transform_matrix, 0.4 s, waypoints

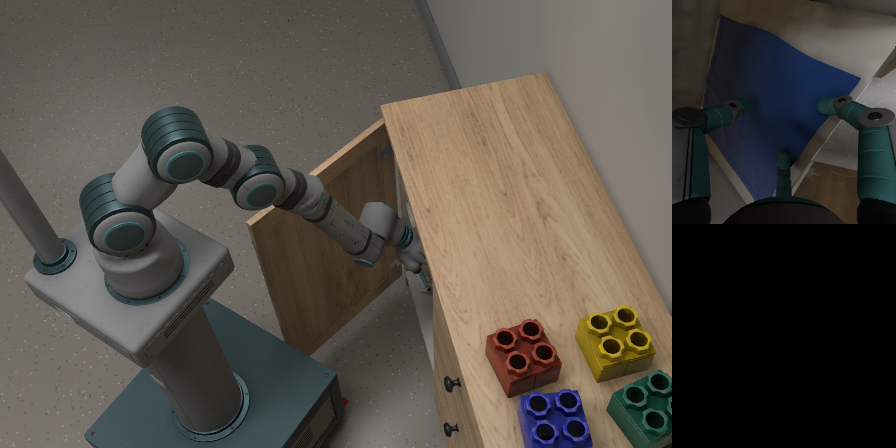R 586 -368 474, 38 -47 -80, -50 62 -60, 104, tips 0 -62 179, 53 31 179, -53 31 179. Camera -405 -928 2152, 45 42 -79, 57 -81 -11
matrix: -0.781 -0.498 0.377 0.586 -0.625 0.624 -0.470 -0.368 -0.001 -0.602 -0.798 0.474; gripper: 0.104; thumb: 0.000 -0.062 0.179; index: 0.053 0.031 0.179; middle: -0.053 0.031 0.179

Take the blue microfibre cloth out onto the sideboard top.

matrix: -0.781 -0.498 0.377 0.586 -0.625 0.623 -0.470 -0.368 -0.001 -0.603 -0.798 0.469; gripper: 0.100; thumb: 0.000 -0.059 0.178; index: 0.050 0.029 0.178; middle: -0.049 0.028 0.178
